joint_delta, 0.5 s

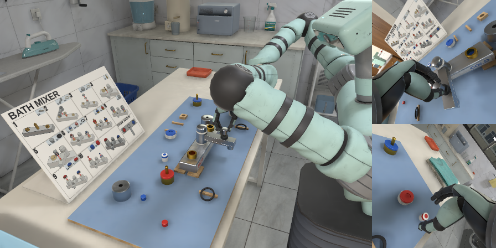R joints 137 79 -116 131 -135 119 -76, 451 -291 98, 0 0 -100, 31 -95 0, 54, tips 13 6 105, 20 72 105, 5 73 106. L joints 131 38 -89 114 120 -115 160, 468 -1 121, -1 4 -100, -94 -34 -1, 13, tips 13 -26 104, 19 -51 105, 5 -53 105. Torso joints 132. Base. Camera 264 759 587, 36 -79 -50, -92 -40 -3

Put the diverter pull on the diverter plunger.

R501501500501500501500501t500500500i500500500m500500500 L507503501500508500497487t502477491i498509497m500512494
